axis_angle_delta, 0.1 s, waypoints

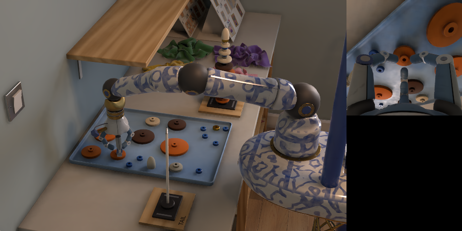R 665 44 27, 0 0 -100, 50 -86 0, 28, tips 0 -22 133, 19 11 132, -19 11 132. Base. Camera -33 1492 1184, 27 -80 -54, -95 -32 -1

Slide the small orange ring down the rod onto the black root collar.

position: -0.1 0.0 -1.2; rotation: 0.45 0.52 -0.73 0.7; gripper: 2.9; thumb: 0.0 0.0 0.0; index: 0.0 0.0 0.0; middle: 0.0 0.0 0.0
base: 0.0 0.0 0.0
